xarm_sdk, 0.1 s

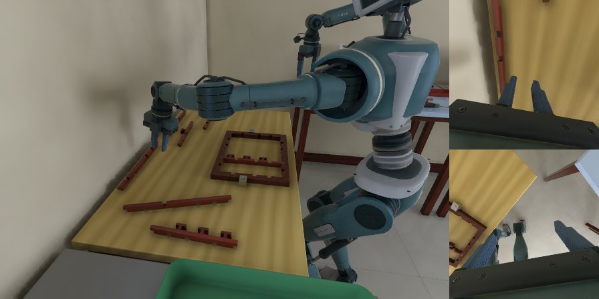R 400 -249 249, 0 0 -100, 0 -100 0, 110. L 545 467 85, 16 11 -98, -89 -40 -19, 29. Base. Camera -206 881 548, 61 -61 -50, -70 -71 0
right.set_servo_cartesian([400.3, -248.9, 248.9, -179.9, 0.0, 0.0])
right.set_gripper_position(850)
left.set_servo_cartesian([544.6, 467.5, 84.6, -169.0, 2.0, -65.3])
left.set_gripper_position(223)
base.move(0.0, 0.0, 0.0)

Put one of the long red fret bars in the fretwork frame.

left.set_servo_cartesian([570.3, 491.8, 83.2, -167.6, 0.6, -58.0])
base.move(-0.2, 0.0, 0.0)
